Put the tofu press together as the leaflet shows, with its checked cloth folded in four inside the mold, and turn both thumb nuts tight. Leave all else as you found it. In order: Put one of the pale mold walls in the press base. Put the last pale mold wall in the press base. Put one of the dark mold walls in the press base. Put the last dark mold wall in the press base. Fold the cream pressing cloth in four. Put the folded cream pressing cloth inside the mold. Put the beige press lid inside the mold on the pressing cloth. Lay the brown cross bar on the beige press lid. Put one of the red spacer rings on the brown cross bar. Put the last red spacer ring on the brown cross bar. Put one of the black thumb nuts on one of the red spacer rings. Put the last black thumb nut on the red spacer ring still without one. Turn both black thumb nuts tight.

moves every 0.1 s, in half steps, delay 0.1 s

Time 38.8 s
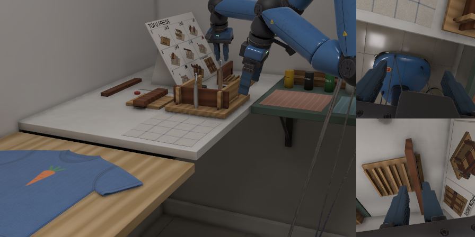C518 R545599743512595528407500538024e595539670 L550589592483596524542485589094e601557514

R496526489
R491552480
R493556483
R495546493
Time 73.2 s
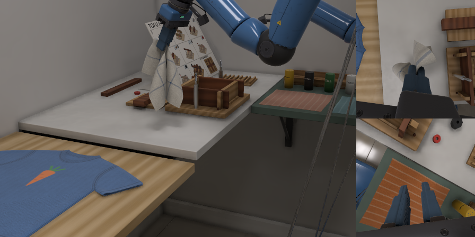C518 R584589676478595520479475595022e655557614 L489564610462590521561507579003e563554554

L537512469509474497500
L519506483505486497500
L505502495
hold
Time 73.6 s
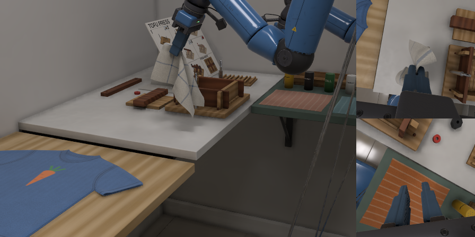C518 R585589675478595520479475594022e655557614 L497566603460590520544500590003e571557548

hold
hold
hold
L502498500500498500500
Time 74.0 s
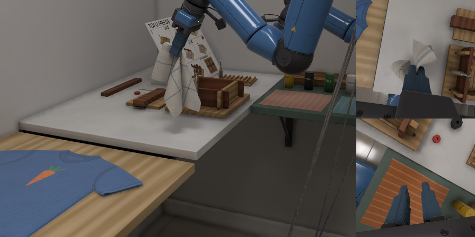C518 R584589676478595520479475595022e655557614 L497566603461590520544500590003e571557548

hold
L500500500
hold
hold
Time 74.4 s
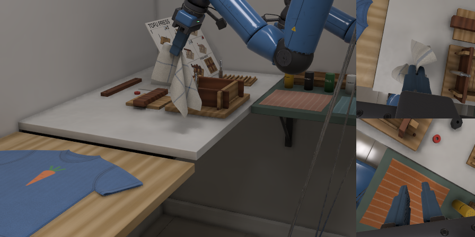C518 R584589676478595520479475594022e655557614 L497566603461590519543500590003e571557548

hold
hold
hold
hold
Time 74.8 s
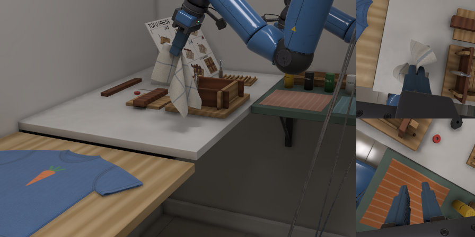C518 R584589676478595520479475594022e655557614 L497566603461590519543500590003e571557548

hold
hold
hold
hold
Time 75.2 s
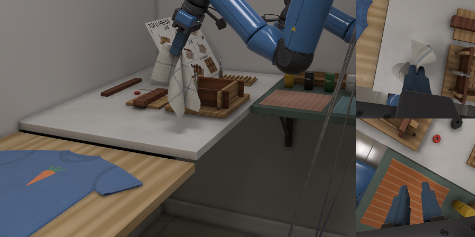C518 R584589676478595520479475595022e655557614 L497566603461590519543500590003e571557548

hold
hold
hold
hold
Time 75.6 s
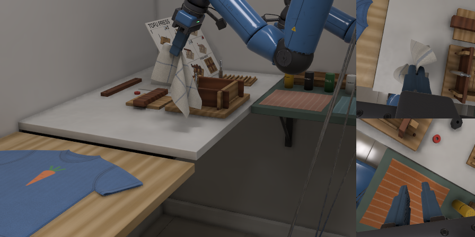C518 R584589676478595520479475594022e655557614 L497566603461590519543500590003e571557548

hold
hold
hold
hold
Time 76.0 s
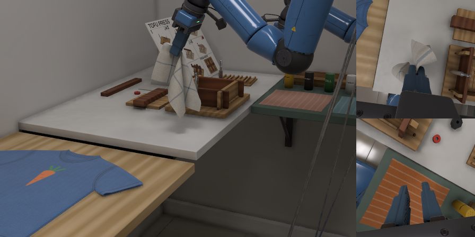C518 R584589676478595520479475594022e655557614 L497566603461590519543500590003e571557548

hold
hold
hold
hold
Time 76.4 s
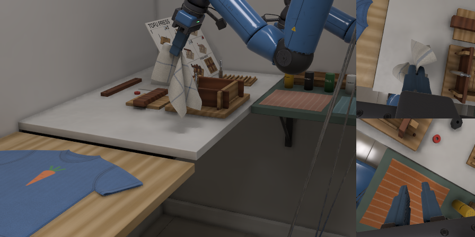C518 R584589676478595520479475594022e655557614 L497566603461590519543500590003e571557548

hold
hold
hold
hold
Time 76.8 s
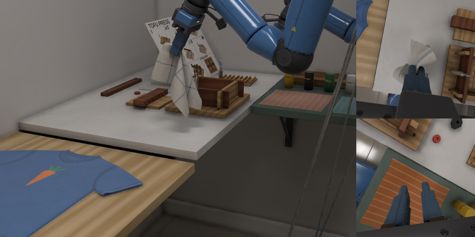C518 R584589676478595520479475594022e655557614 L497566603461590519543500590003e571557548

hold
hold
hold
hold
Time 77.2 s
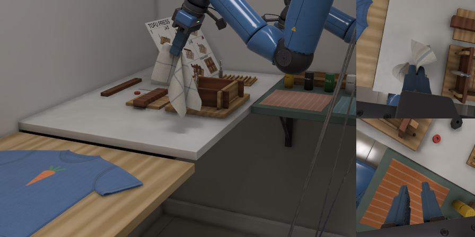C518 R584589676478595520479475595022e655557614 L497566603461590519543500590003e571557548

hold
hold
hold
hold
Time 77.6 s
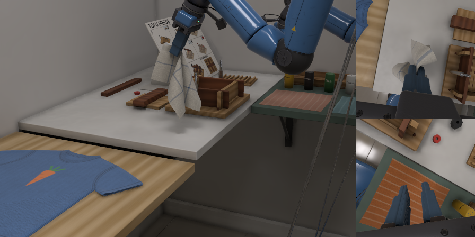C518 R584589676478595520479475594022e655557614 L497566603461590519543500590003e571557548

hold
hold
hold
hold
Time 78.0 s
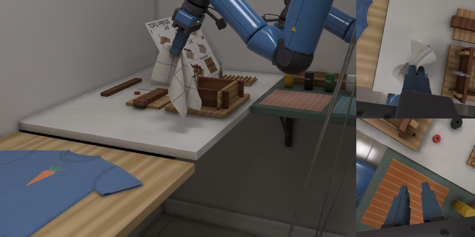C518 R584589676478595520479475594022e655557614 L497566603461590519543500590003e571557548

L500520498509484497500
L498540498515466494500
L498552500517458493500
L493554505518460491500
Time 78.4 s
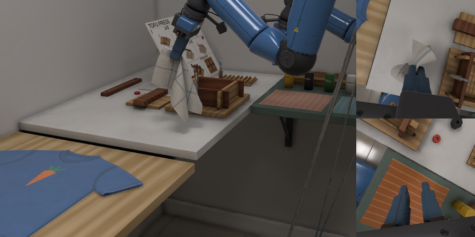C518 R584589676478595520479475595022e655557614 L497570603460590519532494595003e573558546

L476552514511472492500
L458550522505486495500
L447546526500498498500
L441544529496506497500
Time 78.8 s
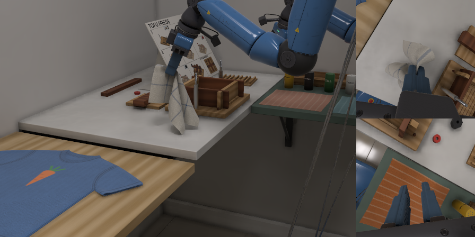C518 R585589675478595520479475594022e655557614 L491582605462590518510484598003e572557547

L443546528494510497500
L448546522494510497500
L455548519494512497500
L459550518492514497500
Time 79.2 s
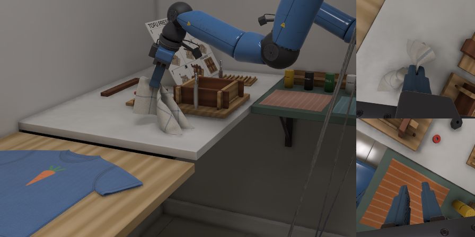C518 R584589676478595520479475594022e655557614 L479593611465592517514487598003e562554554

L463554515490516497500
L470552514492516497500
L476548513494514497500
L480542509494512497500
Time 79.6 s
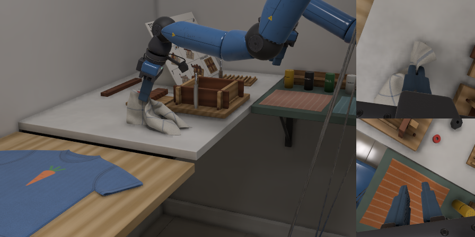C518 R584589676478595520479475594022e655557614 L471605615469594515525493597003e553549559

L485538506494510497500
L487538504494510497500
L489538504494510497500
L491534505496508497500
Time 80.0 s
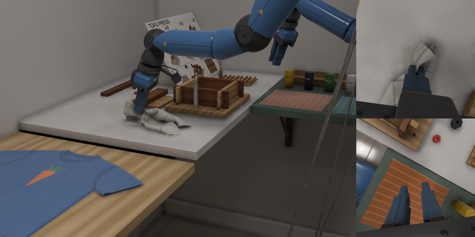C518 R584589676478595520479475594022e655557614 L467615617473595513532496595003e547545563

L495520503
hold
hold
hold
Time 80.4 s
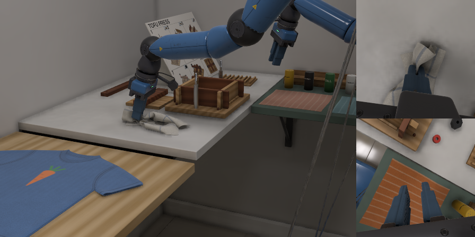C518 R584589676478595520479475595022e655557614 L466620617475596512536498593003e544542565

hold
hold
hold
L500500500500500500528
